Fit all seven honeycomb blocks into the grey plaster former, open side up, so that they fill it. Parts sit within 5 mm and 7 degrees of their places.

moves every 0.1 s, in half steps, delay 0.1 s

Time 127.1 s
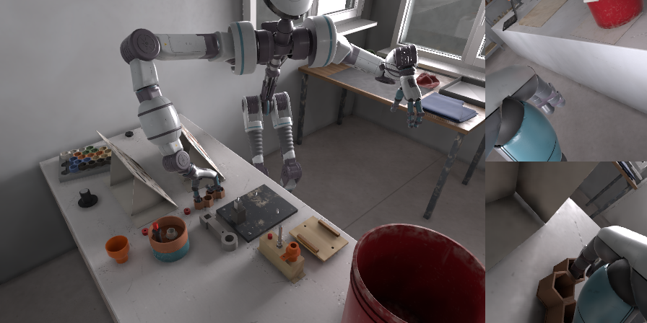C536 R458748528511598484581500558057t522505653i522610655m509554593e403596564 L670677573500600500480500598119t521514652i530370654m506370654e696676695

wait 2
Rt500506500i500496500
Rt500508500i500492500
Ri500490500
Rt500501500i500499500
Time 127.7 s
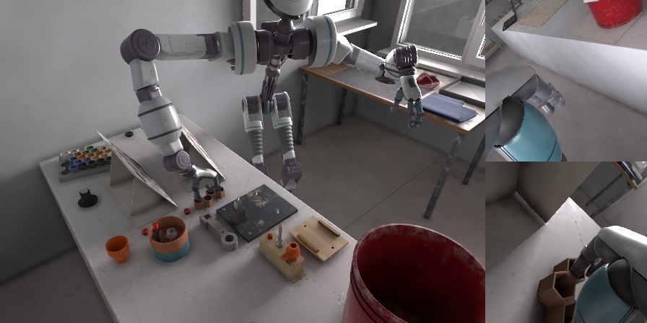C536 R458748528511598484581500558049t521510653i522606654m509554593e403596564 L670677573500600500480500598119t521514652i530370654m506370654e696676695

Rt500511500i500491500m500500498
Rt501523499i502480499m500499496
Rt502531497i503471497
Rm500500496
R500496500t502531495i503470496m500500496
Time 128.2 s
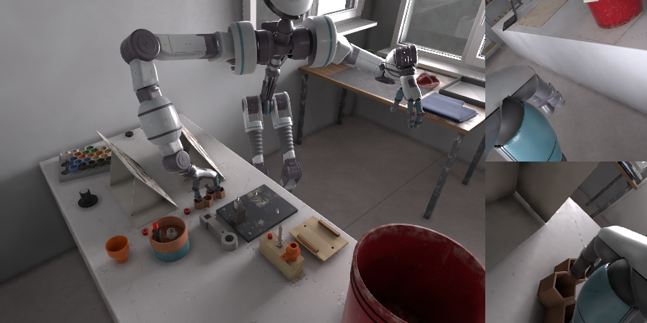C536 R458747528511598484581500558046t522513653i522604655m509554589e403596564 L670677573500600500480500598119t521514652i530370654m506370654e696676695

R500490500m500500496
R500482498m500500496
R500474500t501530496m500500496
R500466500
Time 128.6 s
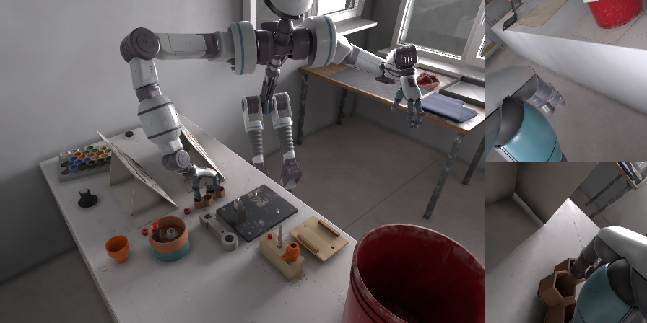C536 R458745528511598484581500558046t522513653i522604655m509554584e403594565 L670677572500600500480500598119t521514652i530370654m506370654e696676695

R500458498m500500496
R494452498
R484448497500504500500
R470442493500508500500m500502498
